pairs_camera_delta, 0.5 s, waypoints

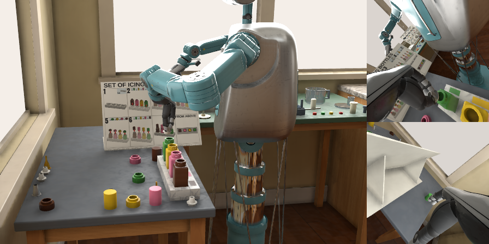R -54 -150 2076, -1 96 27, -95 8 -32, 96, tips 15 -12 123, 21 106 124, 4 106 125. L -56 17 1542, -2 96 26, -32 25 -92, 9, tips 15 -32 124, 21 -56 125, 4 -55 125. Base. Camera 588, 1 -96 -26

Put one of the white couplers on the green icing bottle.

R: position x=+0 y=+0 z=+0 | L: position x=+6 y=+12 z=+7 rotation rx=+0.0 ry=+2.6 rz=+0.0 grip=-9 thumb thumb_x=+1 thumb_y=-9 thumb_z=-2 index index_x=+0 index_y=+6 index_z=-2 middle middle_x=+0 middle_y=+4 middle_z=-1 | base forward=+0 left=+0 turn_left=+0.0
